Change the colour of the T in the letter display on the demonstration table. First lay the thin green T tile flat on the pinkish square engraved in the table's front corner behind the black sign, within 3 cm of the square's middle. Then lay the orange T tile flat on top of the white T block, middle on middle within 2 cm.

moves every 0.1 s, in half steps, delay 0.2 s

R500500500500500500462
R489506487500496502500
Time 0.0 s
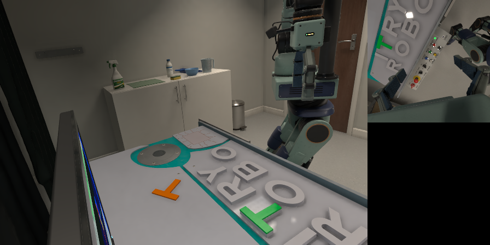C520 R575541397500600499528501596138e600430471

R473514466502490504500
R456524444502482506500
R447528432501476508500
R444530427501472508500
R444530427501470510500
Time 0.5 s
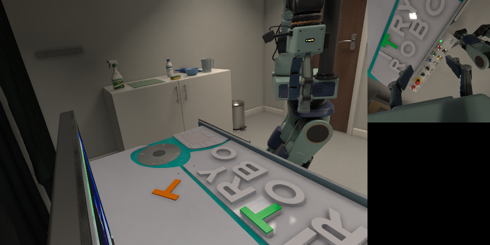C520 R568545388496600500518501598100e596434464

R442532425499468512500
R444532427497466514500
R444536429497466514500
R446540429497466514500
R445546431495466512500
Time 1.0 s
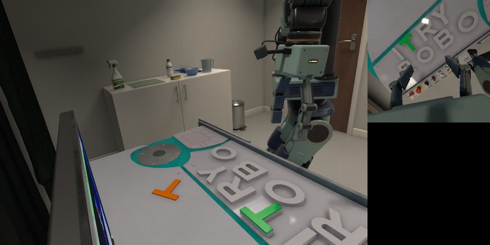C520 R553553368487599499488500599100e588448447

R447550433495468512500
R449554442495470512500
R454560448495472510500
R461562459493478507500
R472558472496486506500
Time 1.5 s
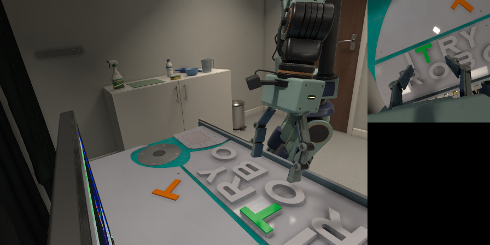C520 R540567350479597491460499591100e582466435

R485540485496492504500
R493522493
R496506498
hold
hold
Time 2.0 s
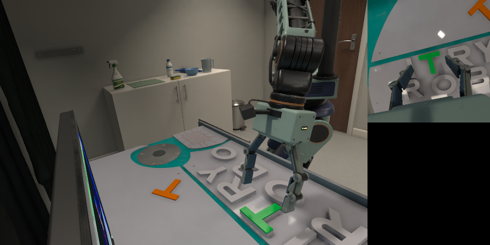C520 R534578345477596487451500587100e578477431

R500502500500500502460
R494516500500500500460
R490532497500500500460
R486540497500500500460
R488536497500500500461
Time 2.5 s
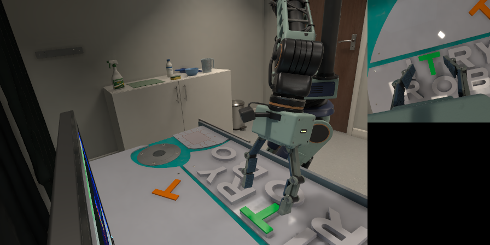C520 R533580345476596487451500587084e578478430

R490530499
R492526499
R496520498
R498514498
R498508500
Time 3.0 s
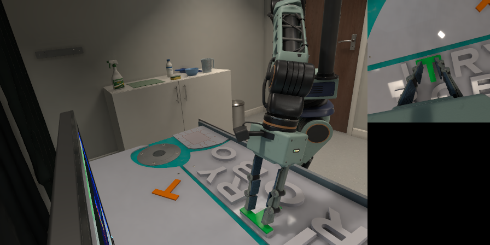C520 R531588344476596487451500587039e576486428

hold
hold
R500508500500500500490
R500508500500500500490
R500508500502500500490
R500508500502500500471
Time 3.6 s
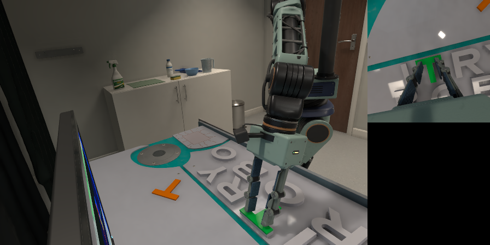C520 R531589344476596486451500587038e576486428

hold
hold
hold
hold
R498502502
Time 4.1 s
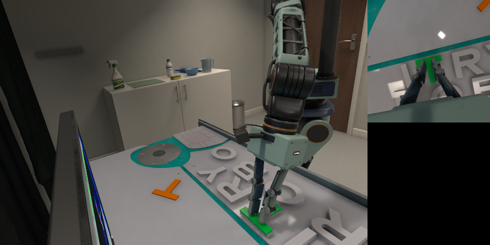C520 R531590344476596486451500587018e576487428

R498492502
R500482502
R500470498
R500468498
R500470500
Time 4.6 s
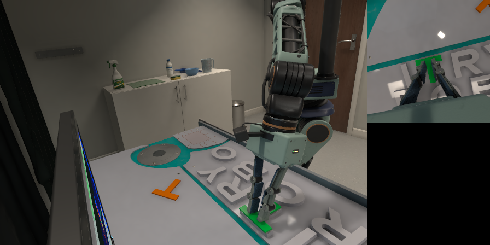C520 R530588344476596487451500587018e576485428

R500476500
hold
hold
hold
hold
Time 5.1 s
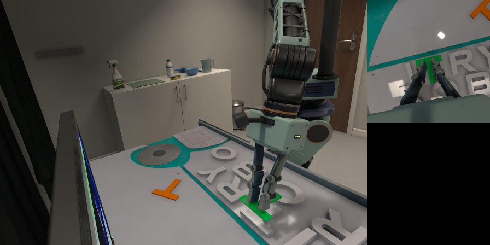C520 R530581344476596487451500587018e577482429

R491500533
R480500569
R472496594
R472496602
R471498604
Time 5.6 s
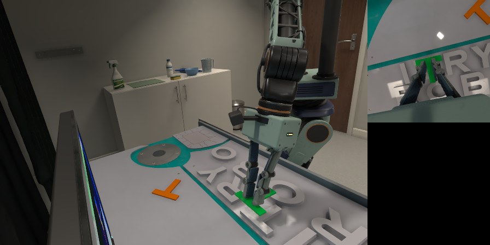C520 R529582348475596487451499587018e575475433

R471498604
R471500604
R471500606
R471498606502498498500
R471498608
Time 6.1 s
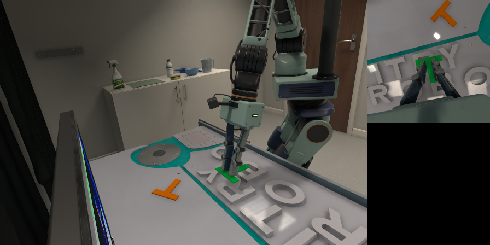C520 R521581376475596486451500587018e571458448

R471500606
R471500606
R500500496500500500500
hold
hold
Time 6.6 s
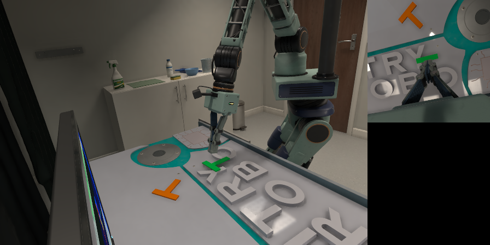C520 R511581408476596486450500587000e566448463

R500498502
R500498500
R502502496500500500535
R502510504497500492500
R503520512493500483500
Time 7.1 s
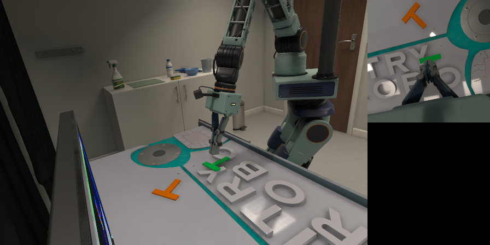C520 R513581402476596486450500587000e567450460

R505528516490502477500
R507532515488502473500
R505528510492502479500
R504526504
R506520498
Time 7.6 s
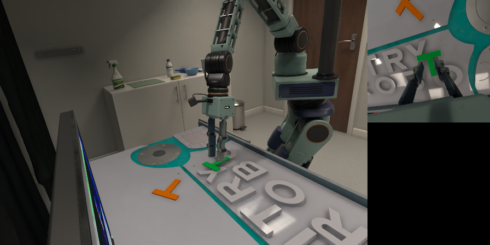C520 R514586405491598481452513587035e555454469

R504514500498500500500
R500506500
hold
hold
hold
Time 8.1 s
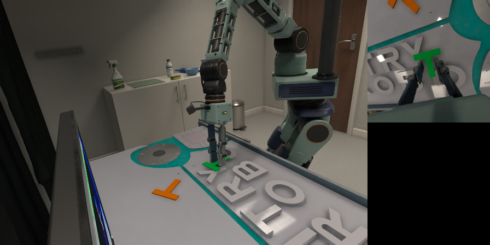C520 R515591406495598478453517587035e551458470

R500500502500500500465
hold
R500500500
hold
hold
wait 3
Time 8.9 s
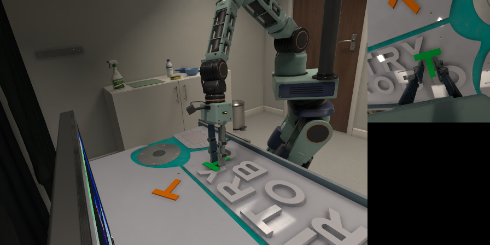C520 R515591406495598478453517586028e551458470

hold
hold
hold
R500494500
R500486500
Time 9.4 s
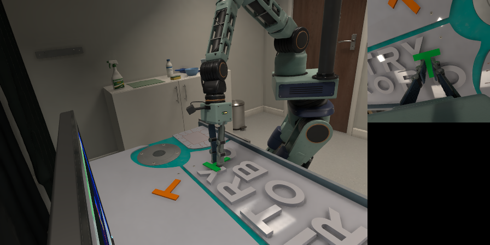C520 R515591406495598478453517586018e551458470

R500476500
R500470500
R500468500
R500470500
R500482500
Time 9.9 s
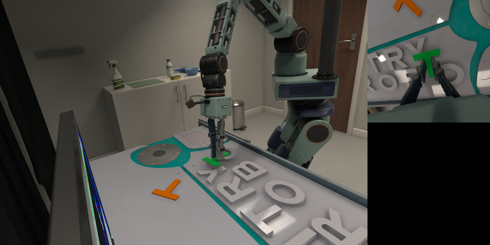C520 R515585405495597478453517587018e553455472

hold
hold
R491500531502500502500
R483498565504500504500
R479496589504500504500
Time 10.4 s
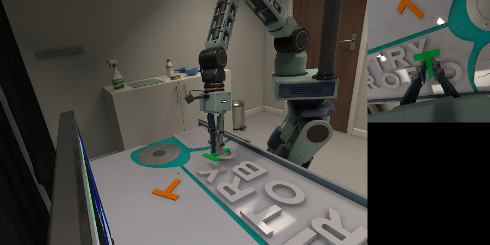C520 R515582406495598478453517587018e554453473

R476498596504500504500
R474498602505500506500
R473498604507500509500
R474498602507500509500
R474502598507500507500
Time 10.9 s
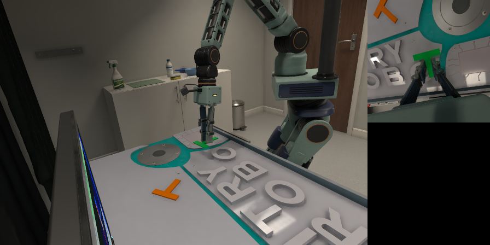C520 R508581428490598482452511587018e555447484

R474506600507500507500
R476514596505500506500
R479526583505500506500
R485538565
R491542537504500502500
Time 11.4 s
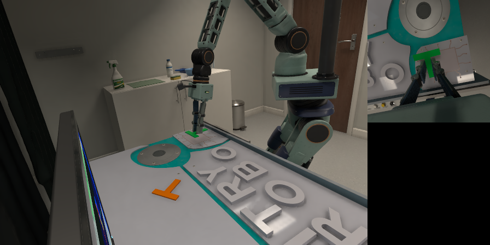C520 R500583458482598487451502587018e556444495

R497538516
R500528502
R498518500
R500508500
R500508500
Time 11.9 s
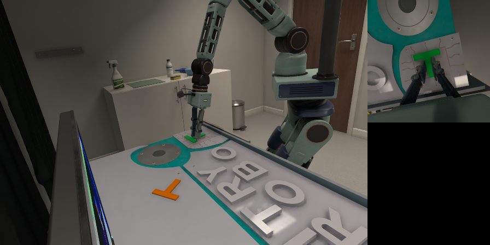C520 R498593465481598489451500587018e550448495

hold
hold
R500506500500500500516
R500504500
R500502498
R500498498
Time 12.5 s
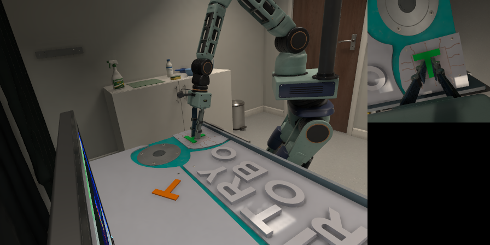C520 R498593465481598489451500587021e550449495

R500476498
R500452496498496500500
R496432478498492502500
R488430453500488502540
R480450422500484500540
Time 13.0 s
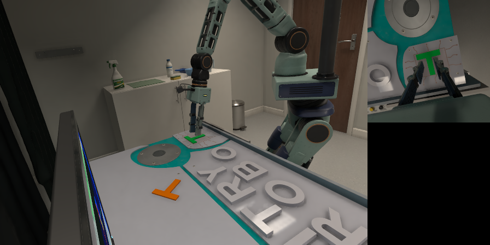C520 R498586464481597488449500586034e553446497

R476476402498480500540
R474494396498478502540
R475498394500478502540
R475500392498478502529
R473500391498478502500
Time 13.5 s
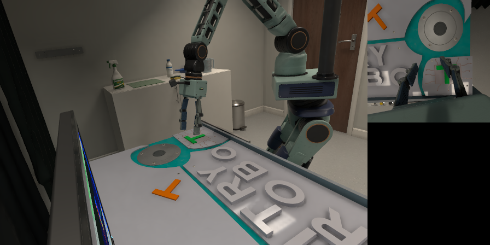C520 R493576444482597485437500578071e554445493

R474500396498478502500
R477500394498478502500e471550464
R475500394496478504500
R473502393496480504500
R473504393498482502500
